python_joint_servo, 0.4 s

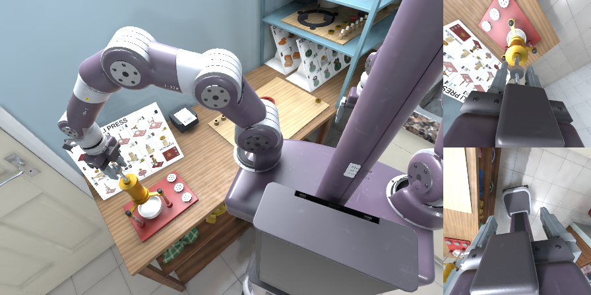R joints -24 22 21 112 0 25 24, 369 -50 311, 0 0 -100, 0 -100 0, 94. L joints 112 29 27 76 -1 47 169, -109 609 338, -2 -1 -100, -99 -16 2, 40. Torso joints 901. Base. Camera -298 62 948, 51 34 -79, 42 -90 -12
right.servo_j([-0.417, 0.377, 0.371, 1.952, 0.000, 0.443, 0.417])
right.gripper.move(0.094)
left.servo_j([1.947, 0.505, 0.480, 1.335, -0.023, 0.819, 2.943])
left.gripper.move(0.040)
torso.move(0.901)
base.move(0.000, 0.000, 0.000)

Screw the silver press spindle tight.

left.servo_j([1.948, 0.506, 0.479, 1.334, -0.024, 0.821, 2.938])
left.gripper.move(0.015)
